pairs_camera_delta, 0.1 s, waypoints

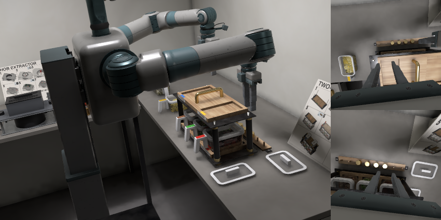R 370 -17 1607, 12 92 38, 30 33 -89, 42. L 214 -183 1736, 12 92 38, 38 32 -87, 42. Base. Camera 820, -12 -91 -39

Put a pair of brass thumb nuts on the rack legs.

R: position x=+6 y=+38 z=+28 rotation rx=+0.8 ry=+1.1 rz=-0.2 | L: position x=+8 y=+9 z=+34 rotation rx=+0.6 ry=+3.5 rz=+1.1 | base forward=+0 left=+0 turn_left=+0.0
